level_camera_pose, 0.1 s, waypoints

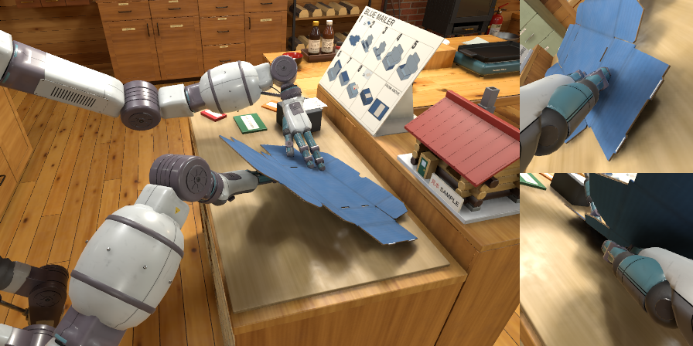R -42 579 656, 14 98 12, 73 -18 66, 36, tips 72 128 92, 37 177 119, 7 192 121. L 113 610 978, 12 99 -1, -33 5 94, 35, tips 72 -128 91, 36 -180 115, 6 -188 128. Base. Camera 1388, 0 57 82, 100 1 0
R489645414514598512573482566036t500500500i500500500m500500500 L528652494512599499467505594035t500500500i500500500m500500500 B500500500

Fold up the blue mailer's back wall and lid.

R493642415508600506575490566038i501500500m499501499 L528655495511599503469500595021i506512514m502501501
